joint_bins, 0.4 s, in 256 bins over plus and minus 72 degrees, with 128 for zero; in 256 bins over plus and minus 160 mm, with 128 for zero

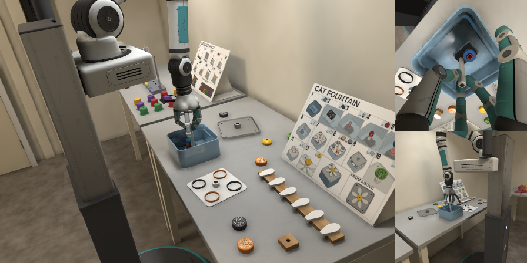R joints -18 52 137 -1 -10 29, 321 86 125, 0 0 -100, 98 -18 0, 7, tips 0 -11 145, 89 -29 145, 7 10 145, -7 9 144, -89 -29 145. Torso joints 930. Base. Camera -122 -983 686, 36 82 -45, 87 -46 -14

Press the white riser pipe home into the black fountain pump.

128 125 130 128 129 128 0 127 127 129 127 128 128 129 130 129 127 130 130 128 128 128 128 128 128 128
